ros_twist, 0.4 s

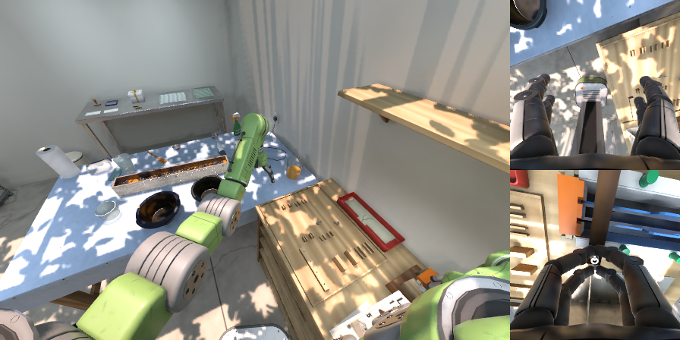R 199 -600 155, 0 0 -100, -86 -51 0, 0, tips 18 -6 145, 18 5 146, -18 7 147, -18 -8 146. L 635 -38 293, 0 0 -100, 0 -100 0, 126, tips 18 74 147, 18 -74 147, -18 -74 147, -18 74 147. Base. Camera 116 -7 831, 73 -4 -68, -6 -100 0

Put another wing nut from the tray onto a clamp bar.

right_twist: {linear: {x: 0.001, y: -0.001, z: -0.003}, angular: {x: 0.00, y: 0.00, z: 0.00}}
right_gripper: {position: 0.000}
right_thumb: {thumb_x: 0.000, thumb_y: 0.000, thumb_z: 0.000}
right_index: {index_x: 0.000, index_y: 0.003, index_z: 0.001}
right_middle: {middle_x: 0.000, middle_y: 0.000, middle_z: 0.000}
right_ring: {ring_x: 0.000, ring_y: 0.002, ring_z: 0.000}
left_twist: {linear: {x: 0.000, y: 0.000, z: 0.000}, angular: {x: 0.00, y: 0.00, z: 0.00}}
left_gripper: {position: 0.126}
left_thumb: {thumb_x: 0.000, thumb_y: 0.000, thumb_z: 0.000}
left_index: {index_x: 0.000, index_y: 0.000, index_z: 0.000}
left_middle: {middle_x: 0.000, middle_y: 0.000, middle_z: 0.000}
left_ring: {ring_x: 0.000, ring_y: 0.000, ring_z: 0.000}
cmd_vel: {linear: {x: 0.000, y: 0.000}, angular: {z: 0.000}}
